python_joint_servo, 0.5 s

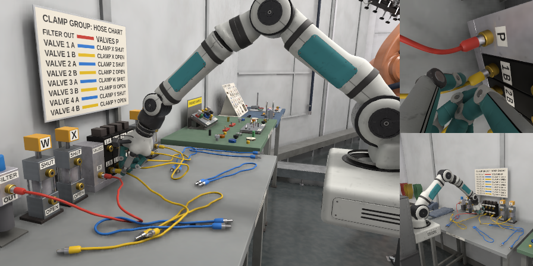R joints -3 41 90 7 20 62, 773 48 58, 48 6 -87, 39 -91 15, 24, tips 0 -15 146, -20 7 93, 17 23 146, -9 13 147, 12 4 124. Torso joints 670. Base. Camera 159 806 393, 40 -89 -22, -91 -41 1
arm.servo_j([-0.053, 0.718, 1.576, 0.116, 0.341, 1.080])
arm.gripper.move(0.024)
arm.move_thumb(0.000, -0.015, 0.146)
arm.move_index(-0.020, 0.007, 0.093)
arm.move_middle(0.017, 0.023, 0.146)
arm.move_ring(-0.009, 0.013, 0.147)
arm.move_little(0.012, 0.004, 0.124)
torso.move(0.670)
base.move(0.000, 0.000, 0.000)

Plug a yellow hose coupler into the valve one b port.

arm.servo_j([-0.053, 0.719, 1.575, 0.115, 0.342, 1.081])
arm.gripper.move(0.014)
arm.move_thumb(0.000, -0.008, 0.146)
arm.move_index(-0.020, 0.007, 0.094)
arm.move_ring(-0.004, 0.006, 0.146)
arm.move_little(0.013, 0.004, 0.124)
